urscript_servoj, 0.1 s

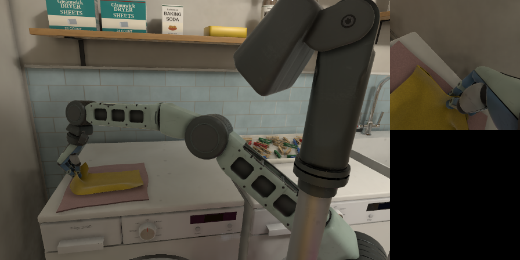R joints -52 51 13 44 1 71 -36, 680 645 884, 2 -31 -95, -8 95 -31, 0, tips 13 36 104, 18 43 106, 2 41 107, -10 38 103, -23 40 92. Camera -96 398 1294, 93 -18 -31, -18 -98 3
servoj([-0.9127, 0.8874, 0.2290, 0.7623, 0.0113, 1.2357, -0.6206])
rq_move(255)
set_thumb([0.013, 0.036, 0.104])
set_index([0.018, 0.043, 0.106])
set_middle([0.002, 0.041, 0.107])
set_ring([-0.010, 0.038, 0.103])
set_little([-0.023, 0.040, 0.092])

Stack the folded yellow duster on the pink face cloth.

servoj([-0.9128, 0.8912, 0.2291, 0.7644, 0.0109, 1.2285, -0.6210])
set_thumb([0.021, 0.079, 0.072])
set_index([0.014, 0.015, 0.089])
set_middle([0.005, 0.025, 0.097])
set_ring([-0.010, 0.039, 0.103])
